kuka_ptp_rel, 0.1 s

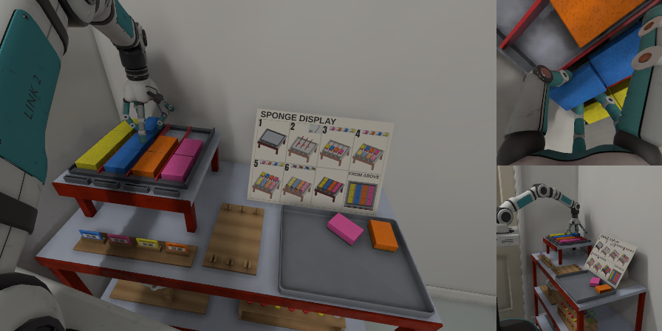R joints -28 56 59 0 65 -71, 675 333 201, -1 0 -100, -16 99 0, 50, tips 0 -32 147, 111 -36 131, 20 27 147, -20 27 147, -107 -35 135. Torso joints 759. Base. Camera 99 -156 596, 76 20 -62, 29 -96 5

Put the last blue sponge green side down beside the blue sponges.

PTP_REL {A1 -0.01, A2 -0.14, A3 0.34, A4 0.00, A5 -0.21, A6 0.01}
GRIP(49.0)
